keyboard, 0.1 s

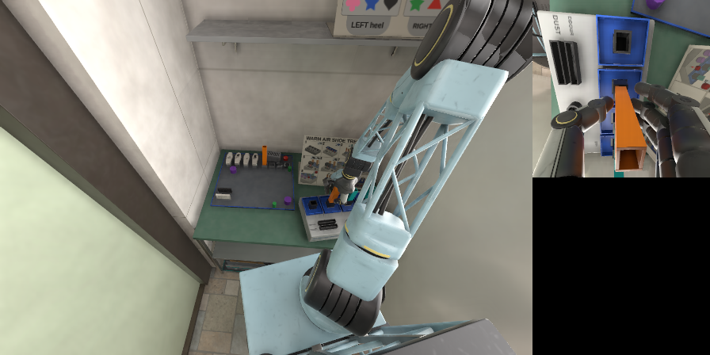R 344 793 538, -3 100 7, -12 -8 99, 24, tips 0 -25 176, 30 30 178, 0 22 179, -30 30 178. Base. Camera 952, 0 77 64, 100 0 0

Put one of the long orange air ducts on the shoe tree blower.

> z5
